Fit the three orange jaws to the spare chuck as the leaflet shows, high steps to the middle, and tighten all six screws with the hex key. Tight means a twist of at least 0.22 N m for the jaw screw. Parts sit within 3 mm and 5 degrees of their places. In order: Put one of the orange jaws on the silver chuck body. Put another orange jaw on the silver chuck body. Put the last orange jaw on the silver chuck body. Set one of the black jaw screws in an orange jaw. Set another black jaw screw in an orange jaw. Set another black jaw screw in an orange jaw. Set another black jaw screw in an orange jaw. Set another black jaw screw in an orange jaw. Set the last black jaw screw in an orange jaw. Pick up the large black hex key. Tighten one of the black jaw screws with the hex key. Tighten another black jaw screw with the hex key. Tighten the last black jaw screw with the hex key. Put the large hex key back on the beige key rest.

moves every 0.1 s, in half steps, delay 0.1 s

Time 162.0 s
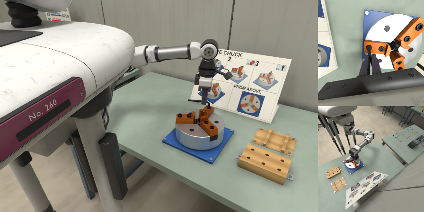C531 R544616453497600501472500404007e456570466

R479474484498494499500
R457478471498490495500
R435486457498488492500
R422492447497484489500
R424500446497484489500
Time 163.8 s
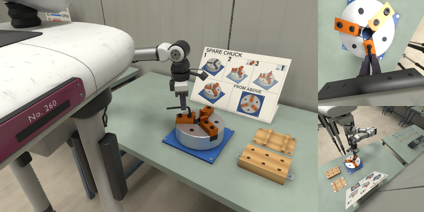C531 R520613437509600499489500401007e431571467

R500508500
R500508500
R499508502
R496506503
R495504504
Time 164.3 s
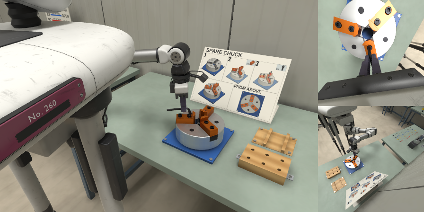C531 R520614437509600499488500401007e430572467

R495504502501500503500
R495504497502498505500
R497502496501492510500
R500498500501490514500
R501500503501506514500
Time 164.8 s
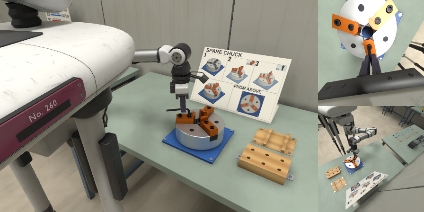C531 R520615436504600500493500400007e433570467

R503500504501520510500
R503502504502512505500
R501504498501496503500
R501504498502490501500
hold
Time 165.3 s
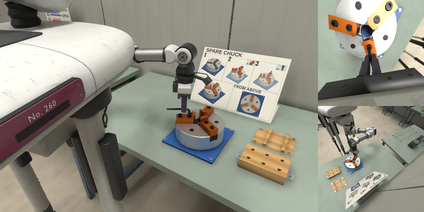C531 R520615437499600500487500401007e436569467

hold
R500500500500500500540
R500500500500500500540
R500500500500500500540
R500500500500500500540
R500500500500500500540
R500500500500500500532
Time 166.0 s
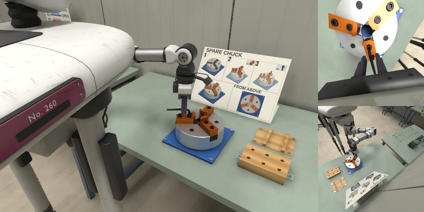C531 R520615437498600501489500401032e436568467

hold
hold
R499500502
R491502509499500497500
R482504520
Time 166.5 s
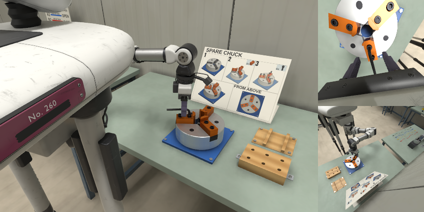C531 R520615437498600501489500401064e436568467

R478504536499500497500
R483502548
R497500558
R516500562
R541500557
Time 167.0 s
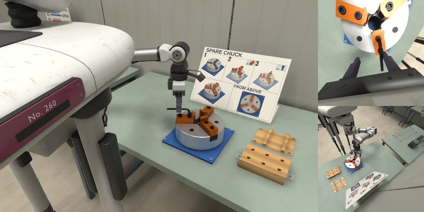C531 R517616449500600500489500401065e429571467

R561502543
R574502516
R576500487
R564500455
R543500435
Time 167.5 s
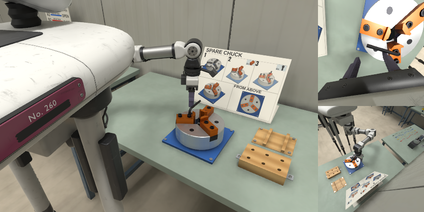C531 R532616454500600500488499401064e443571468

R510500425
R480500425e497500501
R451500441
R431500464
R422500496
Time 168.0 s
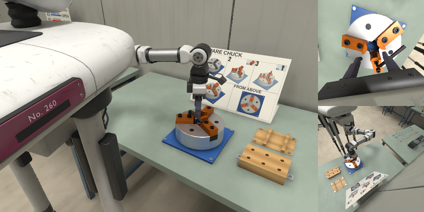C531 R532616437500600500488500401064e447569467

R426500525
R445500554
R470500570
R503500577
R531500572
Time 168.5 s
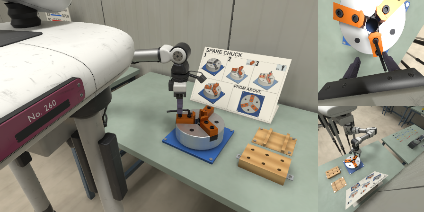C531 R517616447500600500488500401065e429572467

R559500551
R573502525
R577500490
R569500463
R546500438
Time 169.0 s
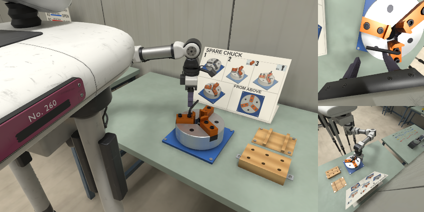C531 R533616453500600500488500401064e446571468

R519500426e531498497
R485500425e504502500
R458500435
R436500460
R423500487
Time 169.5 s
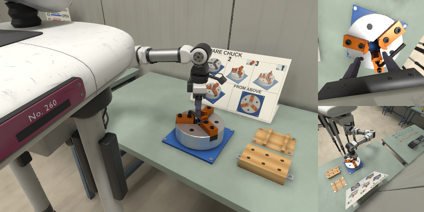C531 R533616437500600500488500401064e448570468

R427500521
R440500547
R465500567
R494500577
R526502572
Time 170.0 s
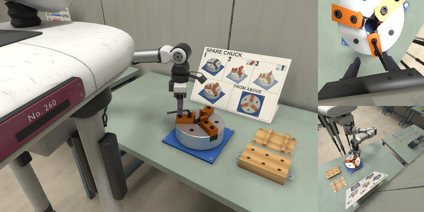C531 R517616446500600500489500401065e429573468

R552502559
R570500530
R578500500
R570500468
R554500443
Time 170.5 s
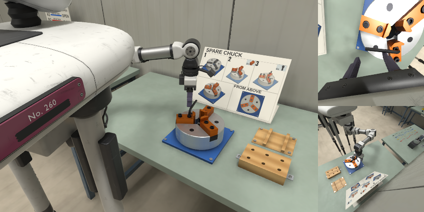C531 R532617454499600500489499401064e445572468

R525500427
R494500421e513498498
R462500433e483502502
R439500453e456504505
R425500483
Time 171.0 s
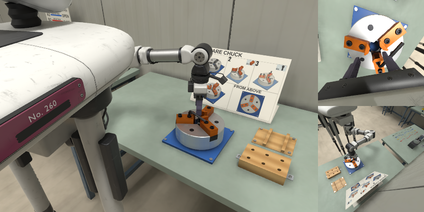C531 R532616437500600500489500401064e446571468

R422500512
R435500542
R458500563
R489500577
R517502576
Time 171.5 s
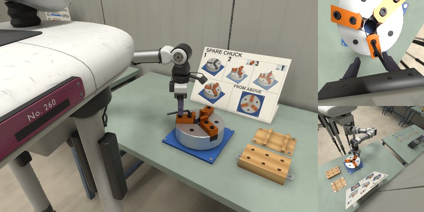C531 R517616443500600500489500401065e430573468

R547500560
R568500538
R578500504
R575500476
R556500449
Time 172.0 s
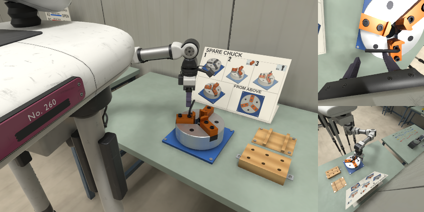C531 R529617455500600499488499401064e441573468

R532500431
R499500424e517500498
R470500426
R444500448
R428500474
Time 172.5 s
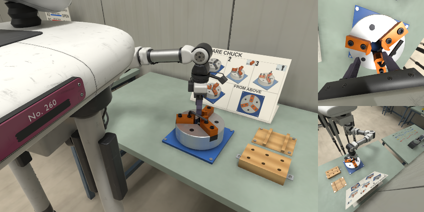C531 R533617437500600500488500401064e447571468

R428500501
R437500522
R455500535
R471500539
R484500537
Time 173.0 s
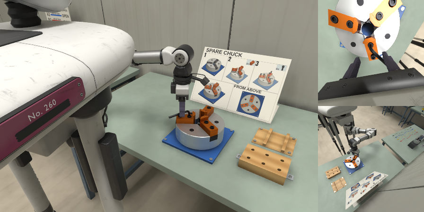C531 R517617440500600500489500401064e431573468

R491500532e480490496
R498502524e485478494
R500500521e491480495
R501500519e495486497
R502500517
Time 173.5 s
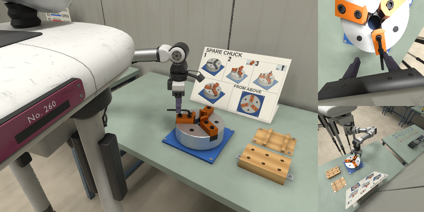C531 R516617446500600499488499401066e428570467

hold
hold
hold
R503502502503502499491
R507502495503508499476
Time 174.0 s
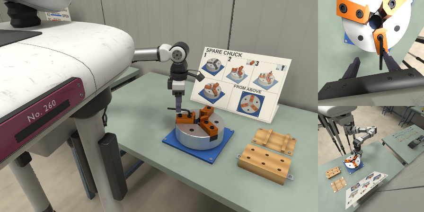C531 R516617447500600499488499401067e428570467

R513502480503514499500
R518502469503518499472
R520502472503516499500
R518504476501514498496
R510502478500512500500
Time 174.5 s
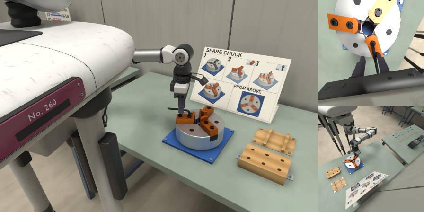C531 R519617441500600500474500403030e432570467

R506500485500508500500
hold
R501500498
R498500499500500500470
hold
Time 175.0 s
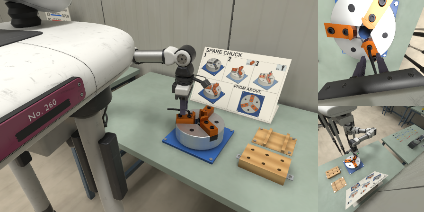C531 R520617438500600500469500405016e435570468

hold
hold
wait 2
R500498500501498503500
R501494498502498505500
R501486498
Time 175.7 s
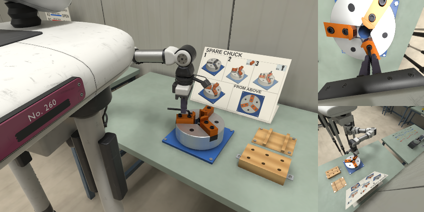C531 R520617438498600500471500404007e436569467

R498480499502498501500
R487478499500492496500
R472482501498486492500
R462490502495480488500
R461496501496480486500
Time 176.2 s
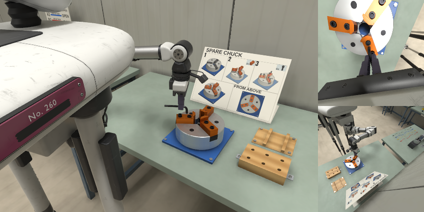C531 R516612438503600500480500402007e428568466

R470500501497484489500
R481500501499490493500
R491500500499494497500
hold
hold
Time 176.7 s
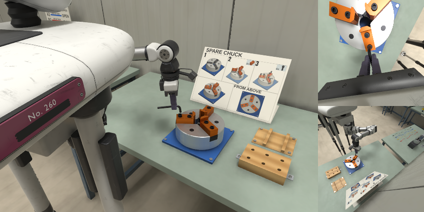C531 R511612438509600499489500401007e420569465

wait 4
R500502500
R500506500
R500510500
R500510500
R500508500
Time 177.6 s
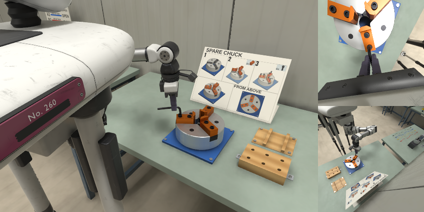C531 R511614438509600499489500401007e420570465

R500506500
R498504503
R495502504
R496502500501500503500
R496502495502500505500
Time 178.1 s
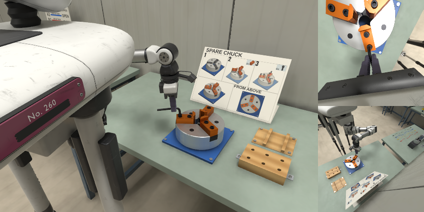C531 R510615438509600499489500401007e419571465

R497500496501492510500
R500500500501490514500
R501500503501506514500
R503500504501522510500
R502502501502512505500
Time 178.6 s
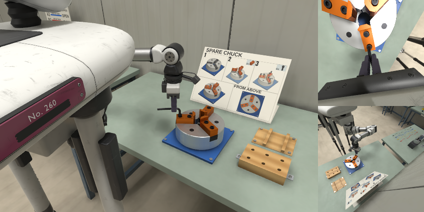C531 R511615438500600500485500401007e425568466

R501504498501494503500
hold
R500502500500496500500
R500500500
hold
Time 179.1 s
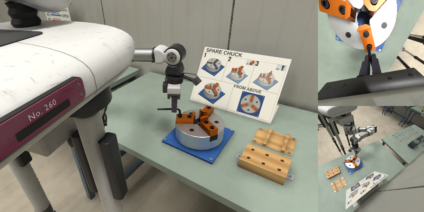C531 R511615438499600500488500401007e425567466

R500500500500500500540
R500500500500500500540
R500500500500500500540
R500500500500500500540
R500500500500500500534
hold
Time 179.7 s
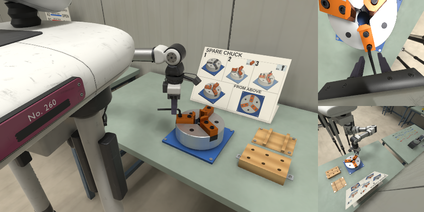C531 R511615438499600500488500401045e425567466

hold
hold
hold
hold
R499500502
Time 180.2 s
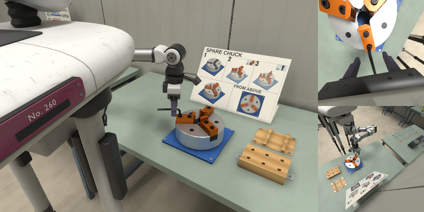C531 R511615438499600500488500401065e425567466

R491502509
R482504520499500497500
R479502534
R484500546
R497500558
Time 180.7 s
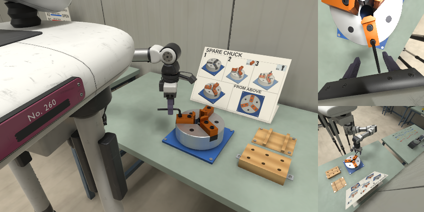C531 R507616443500600500488500401065e420569465

R515500563
R540500559
R563500544e557506513
R576502515
R577502486
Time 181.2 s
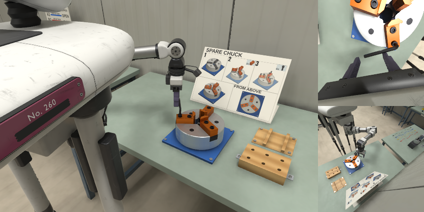C531 R517616457499600499488499401065e425570466

R561500456
R540500436
R511498423501500498500
R480500425
R451500441
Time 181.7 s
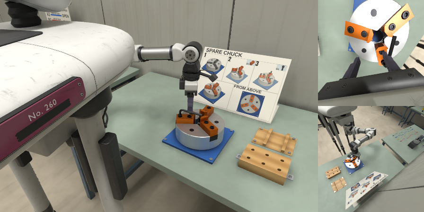C531 R527616442500600500488500401065e440568467

R431500464
R424500497
R426500525
R446500552
R470500570
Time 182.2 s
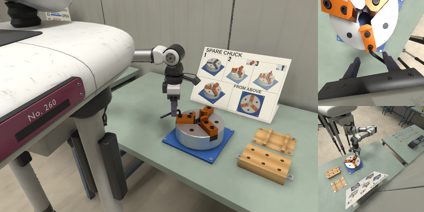C531 R508616442501600500488500401065e421569465

R503502577e490518501
R531502572
R557500550
R573498525
R577500493
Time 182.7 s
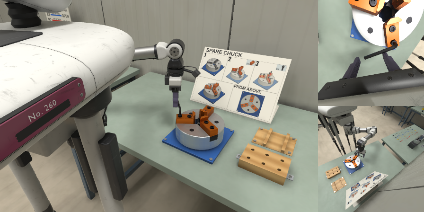C531 R518616457500600500488500401065e428571467

R569500463
R546500438
R519500426
R485500425
R459500434
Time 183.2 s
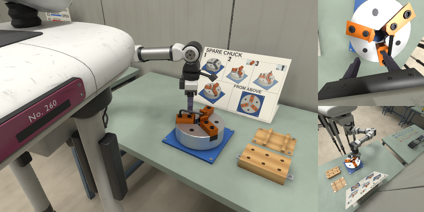C531 R526616441500600500488500401065e440568467

R436500460
R423500487
R425500520e421520495
R439500548
R467502568
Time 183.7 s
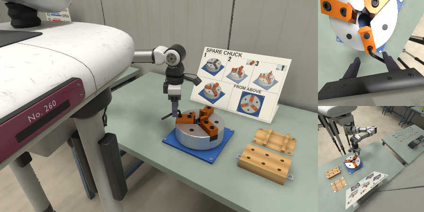C531 R510616439500600500488500401065e426570466

R494500577
R526500572
R552500559
R570502530
R578500500
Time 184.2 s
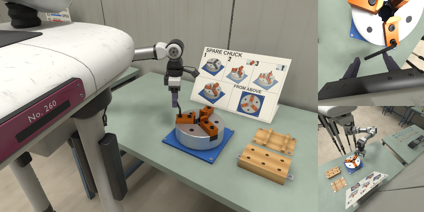C531 R517616457500600499488499401065e427572467

R570500468
R554500443
R524500429
R493500423
R462500433
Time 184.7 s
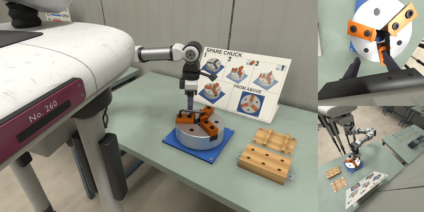C531 R527616442500600500488500401065e440569468

R439500453e454504500
R426500481e432512499
R423500510
R437500543
R457500565
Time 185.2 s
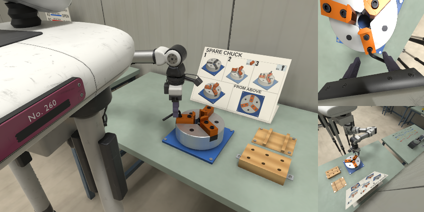C531 R509616440501600500488500401065e423572466

R488500576
R518500574
R549502559
R568502538
R577500506
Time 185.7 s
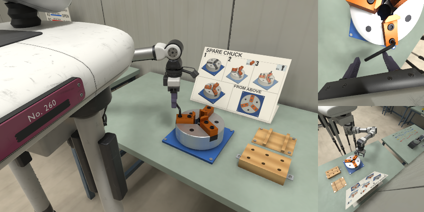C531 R514617456500600500488500401065e423573467

R573500476
R556500449
R533500429
R499500424
R469500428e491500500
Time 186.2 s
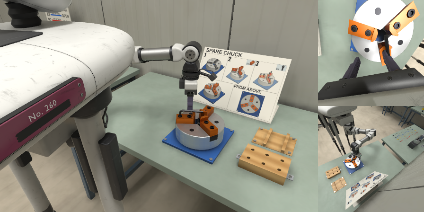C531 R527617443500600500488500401065e440570468

R444500448
R429500472
R428500501
R437500522
R455500536
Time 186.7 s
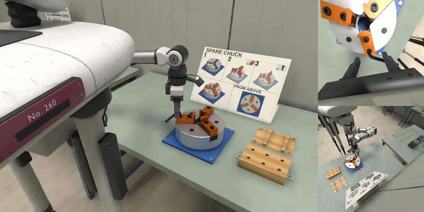C531 R512617437501600500489500401065e429571467

R470500538
R485500535
R492500530
R498500524
R500500521e496486495
